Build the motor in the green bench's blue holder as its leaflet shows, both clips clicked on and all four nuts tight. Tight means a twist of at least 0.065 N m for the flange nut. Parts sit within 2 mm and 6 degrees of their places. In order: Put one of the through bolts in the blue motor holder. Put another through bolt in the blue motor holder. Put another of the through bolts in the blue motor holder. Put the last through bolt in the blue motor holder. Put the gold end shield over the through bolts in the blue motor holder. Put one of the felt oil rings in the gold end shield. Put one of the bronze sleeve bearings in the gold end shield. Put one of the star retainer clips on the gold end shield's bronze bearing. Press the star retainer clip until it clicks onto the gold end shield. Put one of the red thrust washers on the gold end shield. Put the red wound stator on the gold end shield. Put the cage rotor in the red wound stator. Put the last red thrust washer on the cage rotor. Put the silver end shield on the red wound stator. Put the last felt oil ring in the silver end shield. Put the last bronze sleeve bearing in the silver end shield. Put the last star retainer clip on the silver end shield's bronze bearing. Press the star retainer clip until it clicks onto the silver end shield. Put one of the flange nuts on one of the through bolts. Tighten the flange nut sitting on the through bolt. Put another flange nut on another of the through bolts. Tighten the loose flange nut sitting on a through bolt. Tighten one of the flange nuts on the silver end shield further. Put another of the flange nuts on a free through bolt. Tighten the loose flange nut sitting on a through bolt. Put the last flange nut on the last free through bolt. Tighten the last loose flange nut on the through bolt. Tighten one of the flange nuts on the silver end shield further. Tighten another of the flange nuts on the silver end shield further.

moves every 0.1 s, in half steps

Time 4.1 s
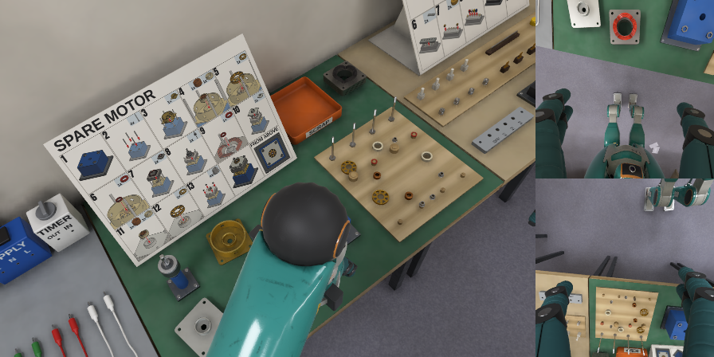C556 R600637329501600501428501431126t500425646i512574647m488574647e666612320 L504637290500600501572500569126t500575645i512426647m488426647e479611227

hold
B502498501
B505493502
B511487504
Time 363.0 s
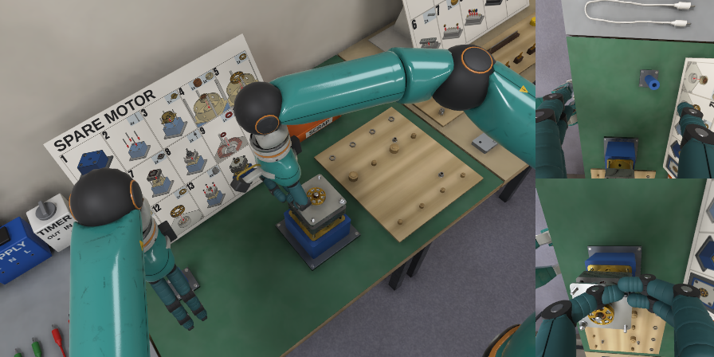C556 R497662348510599498446507584000t500491630i512501627m488510631e563613364 L450650307500600500444500583126t500576646i512426647m488426647e469609237

R497500506508580500500
R500500506508580500500
R500500506507582498500
R500500506507582498500
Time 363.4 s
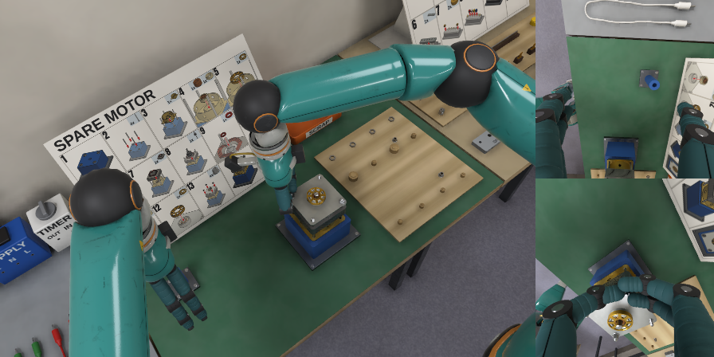C556 R497662349510599498504501600000t500491630i512501628m488510632e564611364 L450651307500600500444500583126t500576646i512426647m488426647e469609237

R502500507508582500500e504486498
R503500505508582500500
R503500505507576498500t500507495m500490494
R503500503504546498500t500502499i500499500m500497499
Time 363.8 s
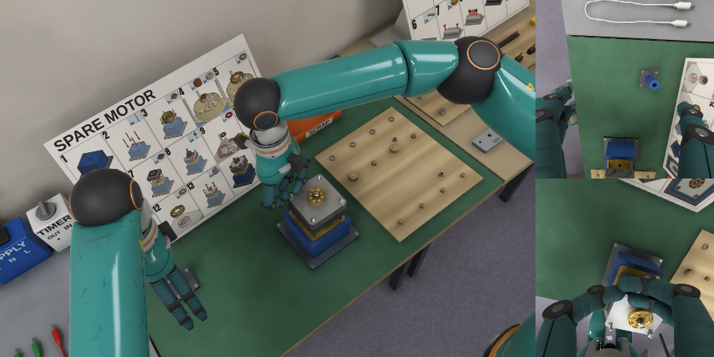C556 R497662350510599498560496580000t500491630i512501628m488510632e564609363 L450650307500600500444500583126t500576646i512426647m488426647e469609237

R501500501503516500500t500499500i500501500m500501500
Rt500498500i500502500m500502500
R501500501500500500500t500496500i500504500m500504500
Ri500504500m500503500
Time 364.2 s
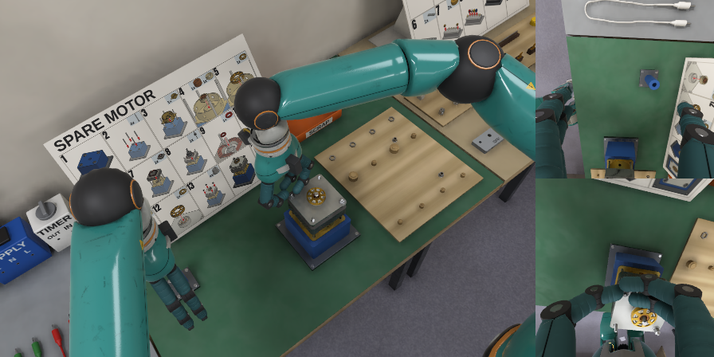C556 R497662350510599499565494575001t500489630i512503628m488512632e564609363 L450650308500600500444500583126t500576646i512426647m488426647e469609237

Ri500504501m500501500
Ri500505501m500499499
Ri500505502
Ri500504502
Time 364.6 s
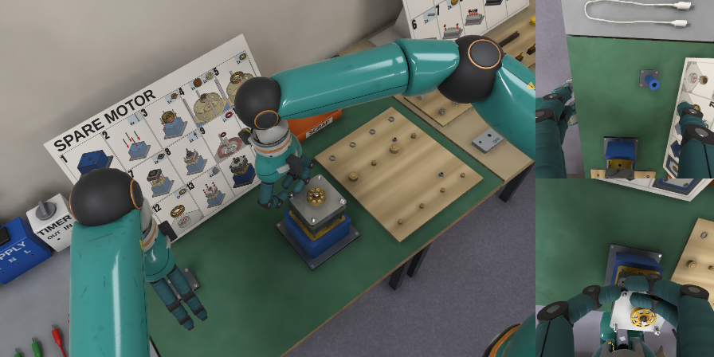C556 R497662350510599498565495576006t500487630i512508629m488513632e564609363 L450650307500600500444500583126t500576646i512426647m488426647e469609237

Rm500499499
Ri500502501
hold
R499500499500494500500
R500500497496458502500
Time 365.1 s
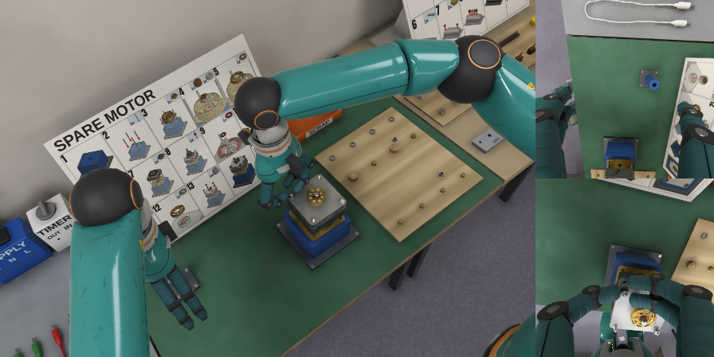C556 R497662350510599499564495577007t500487630i512511630m488512631e564609363 L450650307500600500444500583126t500576646i512426647m488426647e469609237

R498500496492422500500t500500499
R498500496490404499500e494510497
R498502493489400501500
R498500493490400502500
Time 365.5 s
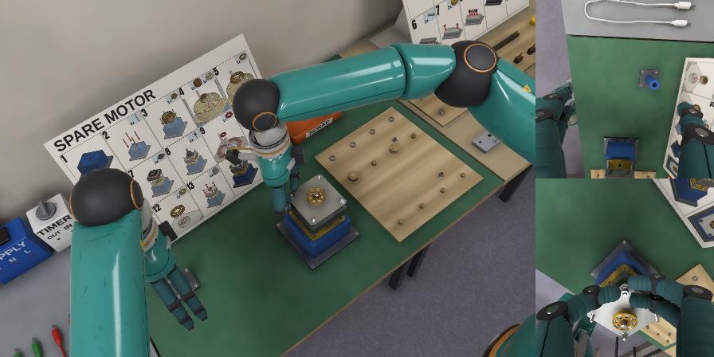C556 R497662349510599498504502600007t500487629i512511630m488512631e564611364 L450651307500600500444500583126t500576646i512426647m488426647e469609237

R498500496490406502500t500504500i500496500m500496500e497506500
R500500497494442500500t500505500m500495500
R500500500497480500500i500495500m500495500
Rt500499500i500495500m500495500
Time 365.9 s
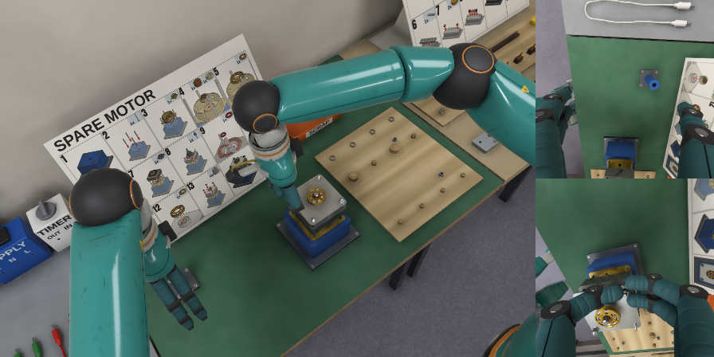C556 R497662348510599498460506591001t500490630i512508630m488509631e563612364 L450650307500600500444500583126t500576646i512426647m488426647e469609237

R500502500500500500500t500501498i500499499m500498498
R500502500t500505496i500498498m500495496
Rt500509494i500496496m500493495
Rt500509494m500492495
